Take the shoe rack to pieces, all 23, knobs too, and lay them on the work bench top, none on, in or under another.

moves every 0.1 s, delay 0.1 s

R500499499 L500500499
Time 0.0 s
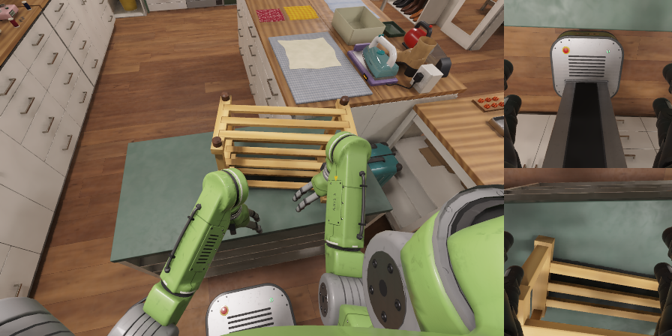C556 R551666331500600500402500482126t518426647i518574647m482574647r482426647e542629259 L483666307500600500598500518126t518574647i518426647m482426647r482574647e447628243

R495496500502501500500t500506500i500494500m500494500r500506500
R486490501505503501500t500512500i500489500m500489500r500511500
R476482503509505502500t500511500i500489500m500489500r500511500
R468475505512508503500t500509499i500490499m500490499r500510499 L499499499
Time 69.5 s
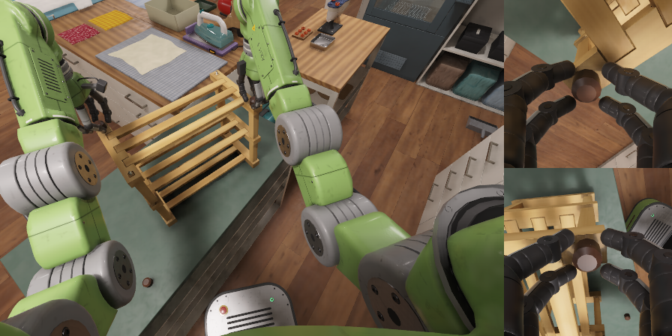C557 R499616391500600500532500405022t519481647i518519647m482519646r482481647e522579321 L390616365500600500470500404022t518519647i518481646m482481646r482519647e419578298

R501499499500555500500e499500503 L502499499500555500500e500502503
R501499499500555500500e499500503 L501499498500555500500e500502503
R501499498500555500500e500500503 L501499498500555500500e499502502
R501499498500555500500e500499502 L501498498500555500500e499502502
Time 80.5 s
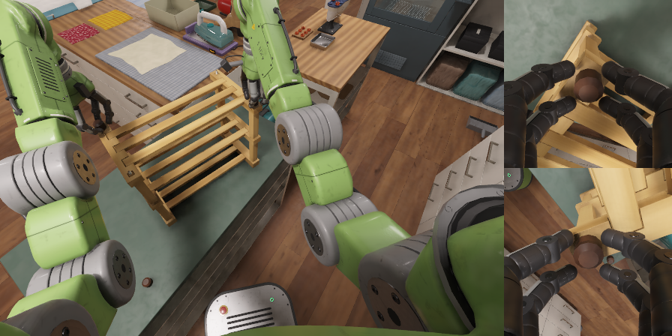C557 R499616391500600500487500599023t519481647i518519646m482519647r482481646e522579321 L390616365500600500548500588022t519519647i518481647m482481646r482519647e420578298

R501499498500554500500 L501499499500554500500
R501498498500550500500 L501499499501550500500
R501499499500532500500 L502499498501532500500
L501499498500512500500
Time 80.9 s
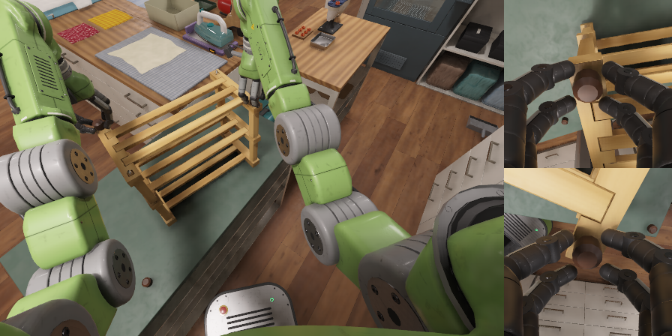C557 R499615391500600499552500586023t519481647i518519646m482519647r482481646e522580322 L390615365500600500592500540022t519519647i518481647m482481646r482519647e420575297

hold
hold
hold
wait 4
R501499498501498500500t500505500i500495500m500495500r500504500 L501499499500498500500t500494500i500505500m500505500r500495500
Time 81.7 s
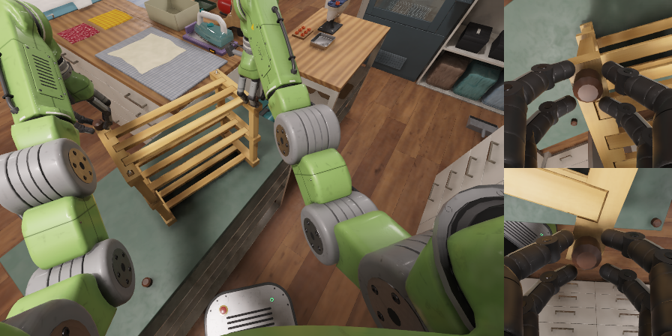C557 R499615391500600500552500585022t519481647i518519646m482518647r482481646e522580322 L390615365500600500592500538022t519519647i518481647m482481646r482519647e420575297

R501499498501496500500 L501499499500496500500
Rt500505500i500495500m500495500r500504500 Lt500494500i500505500r500494500
Rt500505500i500495500m500495500r500504500 Lt500494500i500505500m500505500r500494500
Rt500505500i500495500m500495500r500504500 Lt500494500i500505500m500505500r500494500
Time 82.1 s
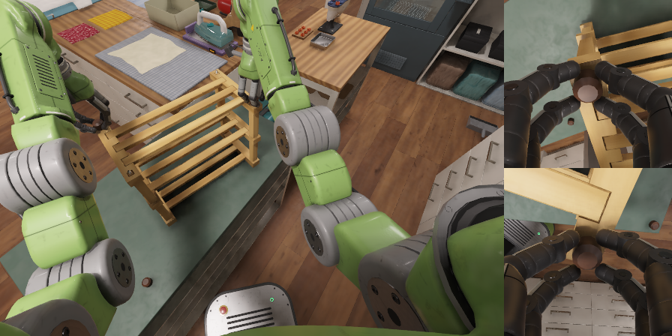C557 R499615391500600500550500587011t519487647i518514647m482513647r482486646e522580322 L390615366500600500591500541009t519511647i518486647m482486646r482512647e420575298

Rt500505500i500495500m500495500r500504500 Lt500494500i500505500m500505500r500494500
Rt500499500i500495500m500495500r500504500 Lt500494500i500506500m500505500r500494500
Ri500495500m500495500r500504500 Lt500496499i500506499m500505500
R502499498i500499500m500495500r500505500 Li500506499m500506500r500496499
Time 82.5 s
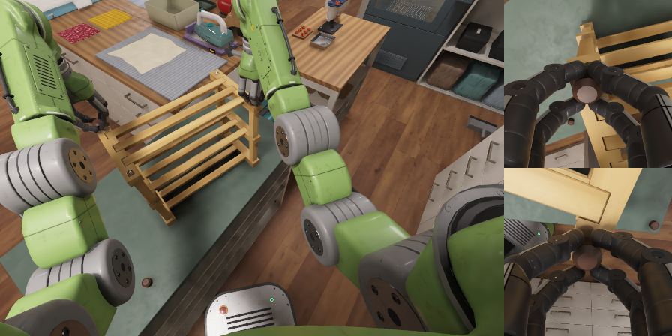C557 R499615391500600500550500587005t519488647i518509647m482508647r482490647e522580322 L390615365500600500591500541000t519506648i518491647m482491647r482507648e420575297

R502499498500496500500t500505498i500495497m500496497r500504498 L501499498500496500500t500495497i500506497m500505497r500493497
R502499498500478500500t500509497i500491495m500492495r500508496 L501499498500478500500t500491496i500511495m500510495r500489495
R501499498500458500500t500509497 L501499498500458500500t499488495i500515493m500514493r500484493
R501499498500448500500i500491496m500492496r500508496e501488500 L502498498500448500500r500486493
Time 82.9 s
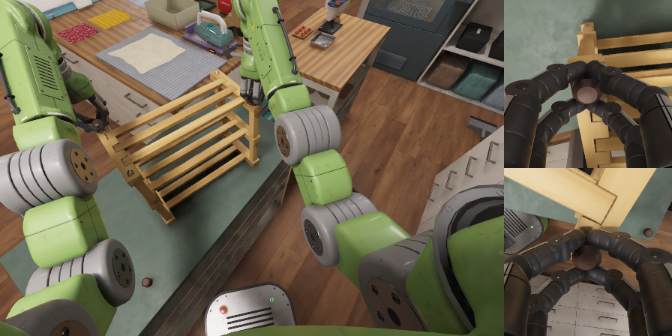C557 R499615391500600500520500598000t519492646i518507646m482505645r482492646e522579321 L390616365501600500574500568000t519502646i518495646m482494646r482504646e419577298

R501498498500446500500t499506497i500490496m500491496r500509496 L502498498500446501500t499492496
R502499498500446500500t499507497i500489495m500490495r500510495e501493501 L502498498500446501500t499494497i500510495m500510495r500490495
R502499498500446500500i500488495r500511495 L502498498500446500500
R502498498500446500500m500490495e500499503 L501498499500446500500t499493497i500511495m500510495r500489495e500495502
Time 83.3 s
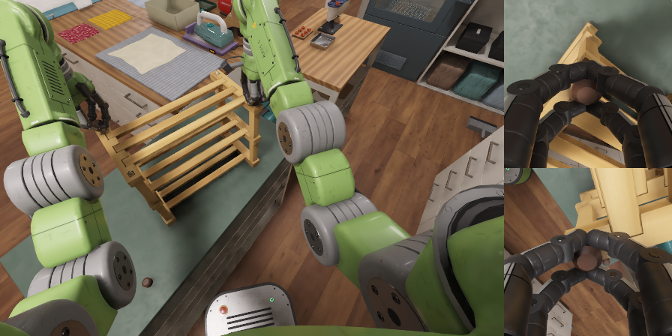C557 R499615391500600500444500583000t519493645i518507645m482505645r482492645e522575320 L390615365500600500503500600000t519502646i518495646m482495646r482502646e419581299

R501498498500446500500e499502504 L501498499500446500500t499492496i500512495m500511495r500489494e500493501
R501499498500446500500e499502504 L502498498500446500500t499493496i500511495m500510495r500490495e500497501
R502499498500446500500e499501503 L502498497500446500500t499494497i500510496m500509496r500491496e500499502
R502499498500446500500e500501503 L502498498500445500500t499493496i500511495m500510495r500490495e500499502
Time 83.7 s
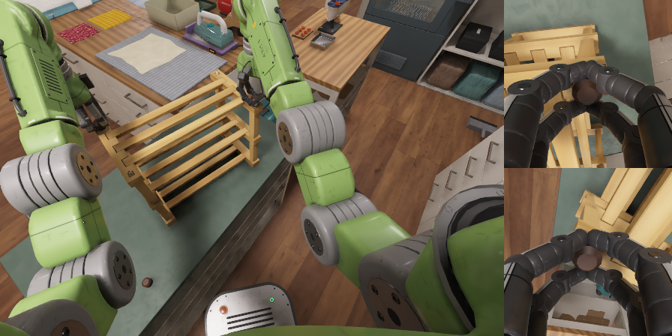C557 R499616391500600500402500518000t519493645i518506646m482505645r482492645e522576320 L390616365500600500431500572000t519503646i518495646m482495646r482502646e419579298

R502499498500446500500 L501498499500445500500t499492496i500511494m500511494r500489494
R501499498500446500500e500498502 L501498499500446500500m500510495e499501504
R501499498500446500500e499501503 L501498498500446500500m500511495e500499503
R502499498500446500500e499501503 L502498498500446500500e500499503
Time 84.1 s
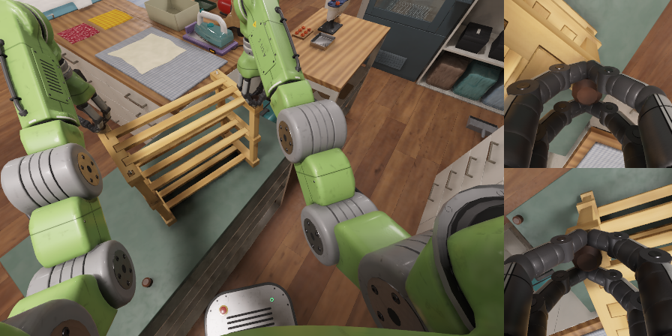C557 R499615391500600500418500442000t519493645i518506646m482504645r482492645e522576320 L390616365500600500400500501000t519502646i518495645m482495645r482502645e419580299

R502499498500446500500e500501503 L502498498500446500500i500512495e500499503
R502499498501446500500e499502503 L502498498500446500500e500498502
R501499498501446500500e500502502 L502498498500446500500e500499502
R501499498500446500500e499500502 L501498498500446500500e499500503
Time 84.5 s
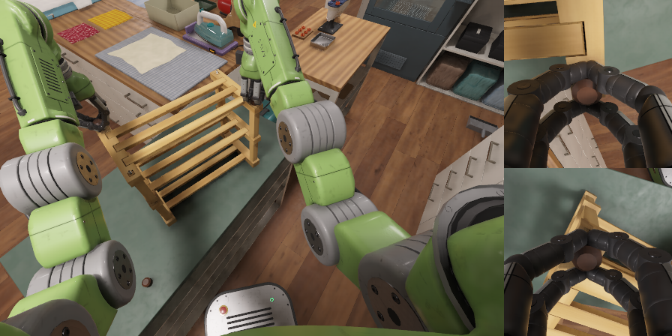C557 R499615391500600500494500400000t519493645i518506646m482504645r482492645e522576320 L390616365500600500437500422000t519503646i518495646m482495645r482502645e419579298

R502499499500446500500e499498503 L501498499500445500500e499501504
R502499499500446500500e500499503 L501499499500446500500e499500504
R502499498500446500500e500500503 L502499498500446501500e500500503
R501499498500446500500e499501502 L501498498500446501500e500499501
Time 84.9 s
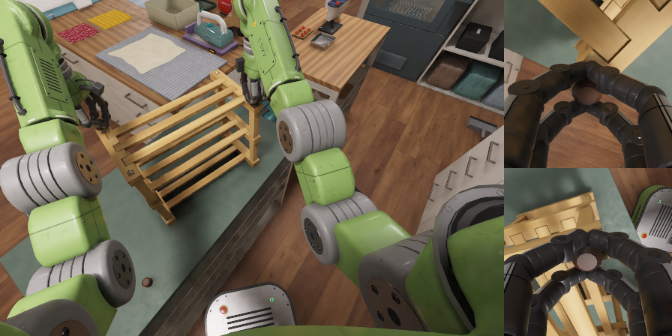C557 R499615391500600500559500419000t519493645i518506646m482504645r482492645e522576320 L390616365500600499502499400000t519503646i518495646m482495645r482502645e419579299

R501499498501446500500e499502503 L501498498500446500500e499498502
R501499498501445500500e499503502 L501498498500446500500e499499502
R502499498500446500500 L502498498500446500500e499502503
R502499498500446500500e500495502 L502498498500446501500e499504504
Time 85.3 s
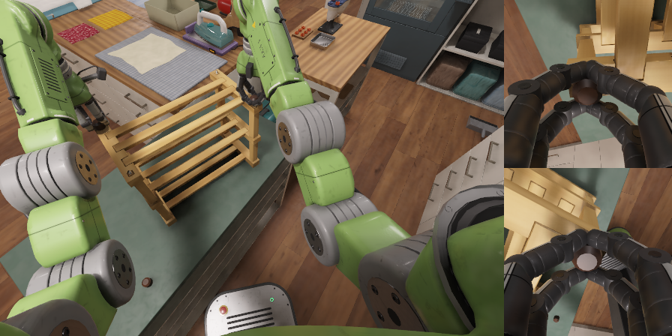C557 R499616391500600500599500486000t519493645i518506646m482504645r482492645e522576320 L390616365501600499572499431000t519503646i518495646m482495646r482502645e419579299

R501499498500449500500e500498502 L501498498500449501500
R501499498500468500500 L501498498500467500500
hold
R502499498500498501500t499506498i500491496m500492497r500509497 Lt499492497i500510495m500509496r500491496
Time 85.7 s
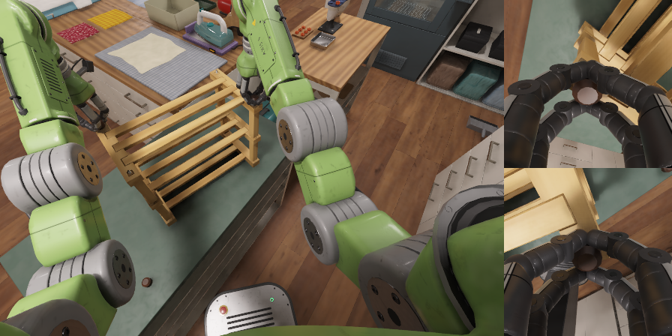C557 R499615391501600500594500533000t519493645i518506646m482504645r482492645e522575320 L390615365501600500596499473000t519503646i518495646m482495645r482502645e419580299

Rt499504498i500493497m500494497r500507497 Lt499493498i500508497m500507497r500493497
R502499498500500500500 Lt499495498i500507497m500506497r500494497
Ri500492497m500493497 Lt499497498i500505498m500503498r500496498
Lt499498499i500504499m500503499r500497499
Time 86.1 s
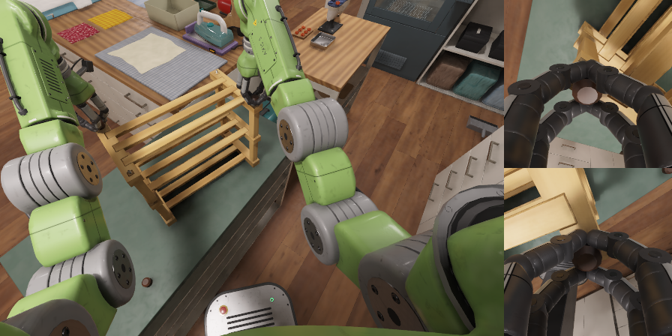C557 R499615391500600500594500534000t519493646i518506646m482505645r482492646e522575320 L390615365501600500596499473000t520502646i518495646m482495646r482503646e419580299

R501499498500501500500i500494497m500495497r500506497 L501499499500501501500t499500499i500502499m500502499r500498499
R501499498500503500500t499498500i500501499m500502500r500500499 L502499498500503501500t499506500i500496500m500496500r500505500
R501499498500504500500t499491501i500509501m500511501r500492501 L502498498500504500500t499513500i500489500m500489500r500513500
Rt500489501i500512501m500514501r500489501 Lt499515501i500486501m500487501r500515501
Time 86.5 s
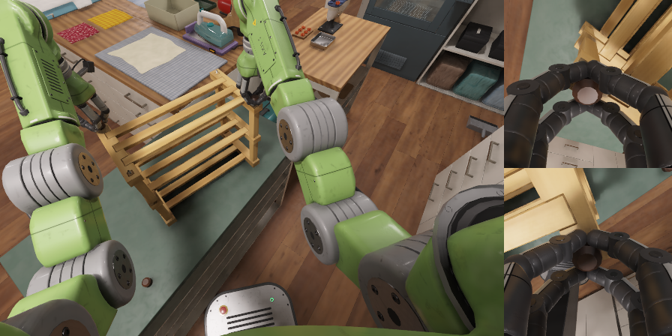C557 R499615391500600500595500530002t519490646i518508645m482508645r482490645e522575320 L390615365500600500595500470001t519509646i518492646m482491646r482507646e419580299

Rt500489501i500512501m500514501r500489501 Li500487501m500488501r500514501
Ri500506501m500507501r500494501 Li500493500m500494500r500507500
R502500499500510500500t500499500i500502500m500502500r500498500 L501500498500510500500i500498500m500498500r500502500
R502500499500531500500 L501500499500531500500
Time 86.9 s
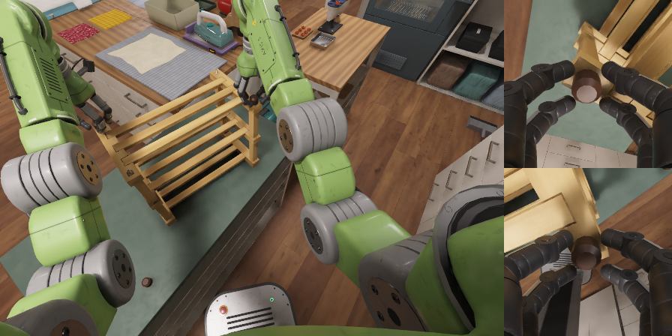C557 R499615391500600500597500525023t519480647i518519647m482520647r482481647e522575320 L390615365500600500593500464023t518519647i518480647m482480646r482520647e419580299

R501499499500547500500m500499500 L501499499500547500500i500501500
R501499499500553500500 L501498499500553500500
R501499498500554500500e499504503 L502499498500554500500e500495501
R501500498500554500500e500500501 L502499498501554500500e500500502
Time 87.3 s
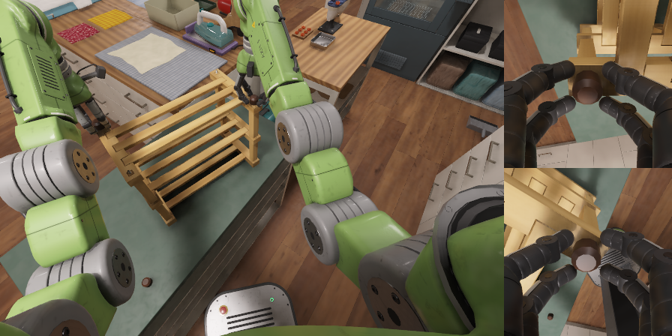C557 R499615391500600500583500445022t519481647i518519646m482519646r482481646e522578321 L390616365500600499536499407022t518519647i518481647m482480647r482519647e419577298

R501499498500554500500e500499501 L501499498500554500500e499502502
R501499498500554500500e500502503 L501499498500554500500
R501499499500554500500e500501502 L501499499500554500500e500498503
R501500499500554500500e500500502 L501499499500554500500e499502503
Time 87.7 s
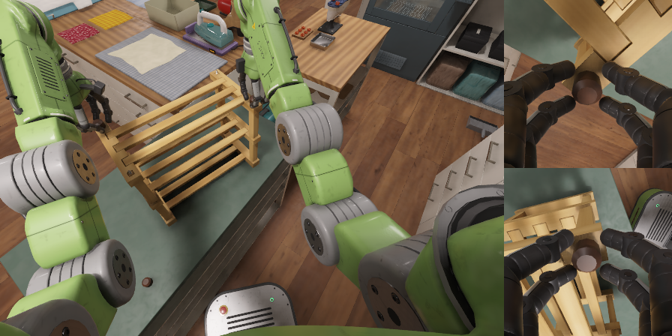C557 R499616391500600500519500402022t519481647i518519646m482519646r482481646e522579321 L390616366500600500458500409022t518519647i518481647m482480647r482519647e420577298

R501499498500554500500e500499501 L501499498500554500500e499503503
R501498498500554500500e500499502 L501499498500554500500e498501502
R501499498500554500500e499500503 L501499498500554500500e499500502
R501499498500554500500e499501503 L501499498500554500500e499499503
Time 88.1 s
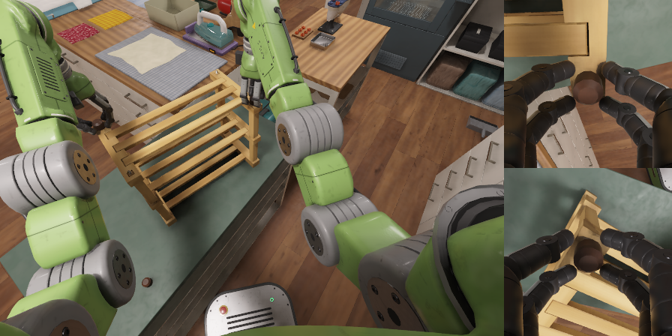C557 R499615391500600500451500413022t519481647i518519646m482519646r482481646e522578321 L390616365500600500410500457022t518519647i518481647m482480647r482519647e419577298

R501499499500554500500e499500503 L501499499500554500500e499500502
R502500499500554500500e500499502 L501499499500554500500e499501504
R502500499500554500500 L501499499500554500500
R501499498500554500500e500502504 L502499498501554500500e500498501
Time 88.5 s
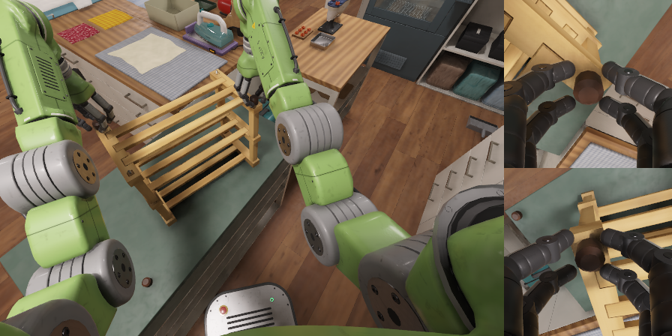C557 R499615391500600500403500474022t519481647i518519646m482519646r482481646e522579321 L389616366500600500406500535022t518519647i518481647m482480647r482519647e419577298

R501499498500554500500e500499503 L502499498501554500500e500501502
R501499498500554501500e500498502 L501499498500554501500e500502503
R501499498500554501500e500498502 L501499498500554501500e500502503
R501499499500554500500e500499502 L501499499500554500500e500503502
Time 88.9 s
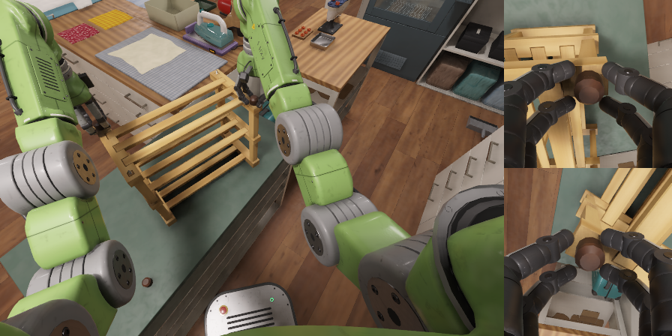C557 R499615391500600500419500559022t519481647i518519646m482519646r482481646e522579321 L390616365500600500469500595022t518519647i518481647m482480647r482519647e420577298

R502499499500554500500e499500503 L501499499500554500500e499502502
R501500498500554500500e500501502 L501498499500554500500e499501501
R501499498500554500500e500500502 L501499498500554500500e499500503
R501499498500554500500e500500502 L501499498500554500500e500501502
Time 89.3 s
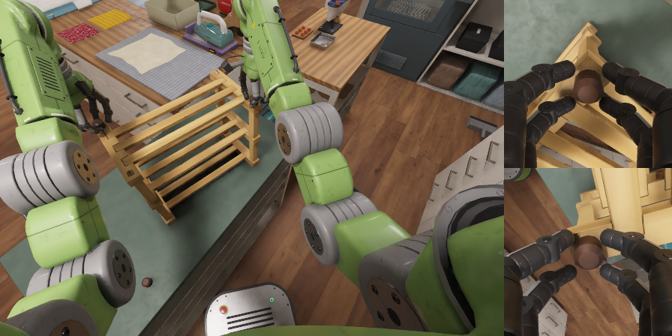C557 R499615391500600500476500597022t519481647i518519646m482519646r482481646e522578321 L390615365500600500537500593022t518519647i518481647m482480647r482519647e420577298

R502499498500554500500 L501499498500554500500
R502500498500554500500 L501499498500554500500e500495501
R501499499500544500500 L502499499500544500500
R501499499500524500500 L502499499500523500500
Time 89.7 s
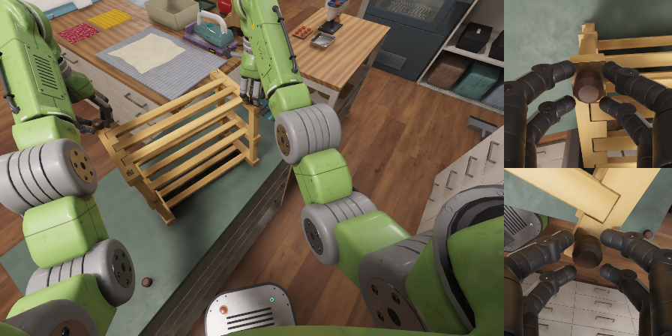C557 R499614391500600499552500585022t519481647i518519646m482519646r482481646e522579322 L390615366500600500592500540022t518519647i518481647m482480647r482519647e420575298

hold
hold
hold
R501499498501497500500t500505500i500495500m500495500r500504500 L501499498500498500500t500494500i500505500m500505500r500495500
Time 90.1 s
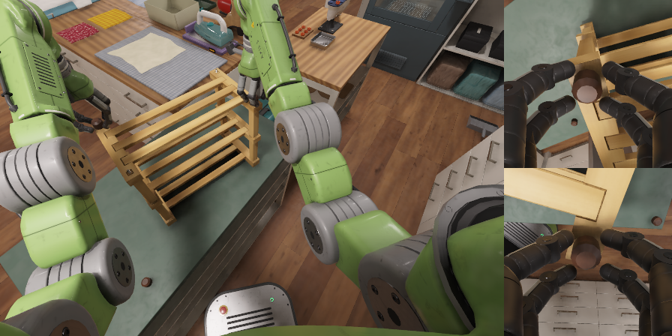C557 R499614391500600499554500584022t519481647i518519646m482519646r482481646e522579322 L390614365500600500592500538022t518519647i518481647m482480647r482519647e420574297

R501499498501495500500 L501499498500496500500
Rt500505500i500495500m500495500r500504500 Lt500494500i500505500m500505500r500495500
Rt500505500i500495500m500495500r500504500 Lt500494500i500506500m500505500r500495500
Rt500505500i500495500m500495500r500504500 L501499499t500494500i500505500m500505500r500495500
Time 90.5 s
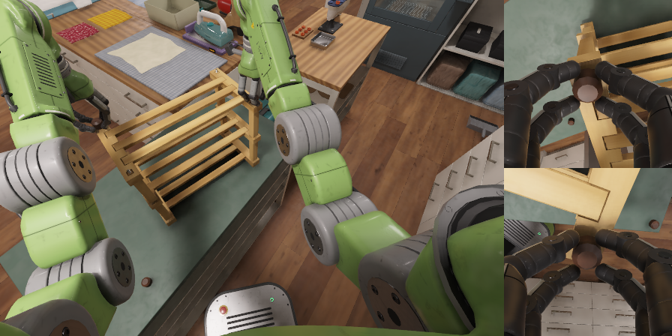C557 R499614391500600500550500586009t519487647i518513647m482512647r482486646e522579322 L390614365500600500591500542007t519511647i518488647m482487647r482513647e420574297

Rt499500500i500495500m500495500r500504500 Lt500494500i500506500m500505500r500494500
Rt500499500i500499500m500495500r500504500 Lt500500499i500506500m500505500r500494500
Ri500501500m500495500r500504500 L501499498t500501499i500506500m500505500r500494500
Rm500495500r500505500 Li500505499m500506499
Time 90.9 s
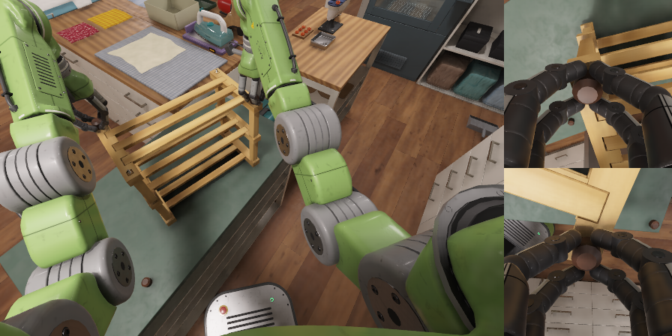C557 R499614391501600500550500586008t519487647i518511647m482508647r482490647e522579322 L390615365500600500591500542001t519509647i518492648m482491647r482508647e420574297

R501500498500496501500r500505500 L501499498500496500500t500495499i500505497m500504498r500495497
R501500498500478500500r500505500 L502499498500478500500t500491497i500509495m500508496r500490495
R502499498500458500500t500504499i500494498m500495498r500504498 L502498499501458500500t500488496i500513493m500512494r500486493
R501499498500448500500t500508497i500489496m500490495r500509495e501487499 L502498499501448500500m500512494
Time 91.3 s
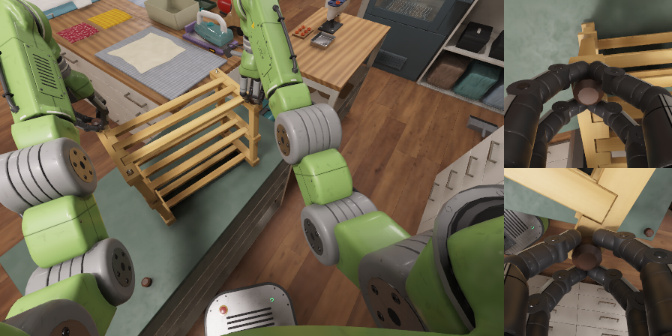C557 R499614391500600500521500598008t519488647i518512647m482506647r482493647e522578321 L390615365500600500574500568000t519506646i518494646m482493646r482505646e420577298

R501499499500446500500t500511496i500484494m500485493r500513493 L501498498500446500500i500513494
R501498498500446500500m500486493e500493501 L501498498500446500500m500512494e499502505
R502498498500446500500m500486493e499500502 L501499498500446500500e500498502
R502498498500446500500m500486493r500514494e499502503 L502498498500446500500e500497502
